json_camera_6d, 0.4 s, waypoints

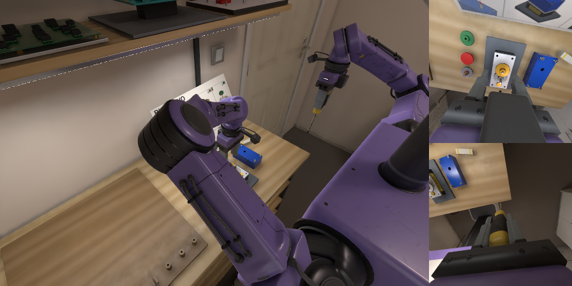R 385 -145 723, -1 73 68, 73 -46 50, 30. L 55 51 747, 0 73 69, 67 -51 54, 53. Base. Camera 1523, 1 -73 -68
{"right": {"position": [0.385, -0.145, 0.723], "rotation": [-0.681, -0.502, 0.533, 0.732, -0.459, 0.503], "gripper": 0.030}, "left": {"position": [0.055, 0.051, 0.747], "rotation": [-0.745, -0.460, 0.484, 0.667, -0.508, 0.544], "gripper": 0.053}, "base": [0.000, 0.000, 0.000]}

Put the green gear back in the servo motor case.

{"right": {"position": [0.384, -0.146, 0.723], "rotation": [-0.681, -0.502, 0.533, 0.732, -0.460, 0.502], "gripper": 0.020}, "left": {"position": [-0.033, 0.064, 0.709], "rotation": [-0.744, -0.458, 0.487, 0.669, -0.507, 0.544], "gripper": 0.053}, "base": [0.000, 0.000, 0.000]}
